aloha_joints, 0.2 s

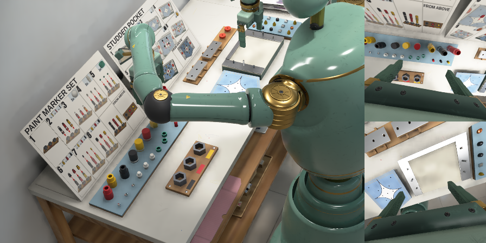R joints 102 54 -90 115 126 -110 96, 466 -242 144, 0 0 -100, 0 -100 0, 110. L joints 111 42 -91 88 136 -117 88, 560 239 208, 0 0 -100, 3 -100 0, 110. Torso joints 251. Base. Camera -426 1216 1379, 48 -54 -69, -81 -58 -11
[1.929, 0.725, -1.588, 1.535, 2.370, -2.043, 1.535, 1.00, 1.787, 0.946, -1.578, 2.002, 2.197, -1.915, 1.672, 1.00, 0.251, 0.000, 0.000, 0.000]

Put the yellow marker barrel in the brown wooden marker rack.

[1.930, 0.728, -1.588, 1.540, 2.370, -2.043, 1.536, 1.00, 1.788, 0.947, -1.578, 2.005, 2.197, -1.915, 1.674, 1.00, 0.251, 0.006, 0.001, -0.003]
